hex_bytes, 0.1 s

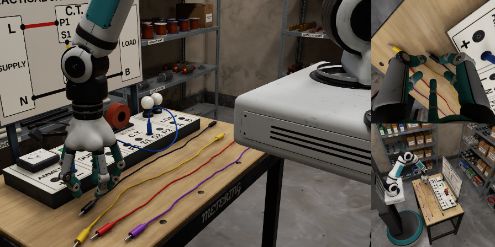R -198 406 699, -4 100 -6, 58 7 81, 53, tips 0 -36 147, 33 -11 147, 20 27 147, -20 27 147, -32 -10 147. Base. Camera 1267, 0 36 93, 100 1 0

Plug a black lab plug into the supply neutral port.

800800800800800800B6E8007F87F37D280F7E67E37C97E681D7D57E68308077E7800800800
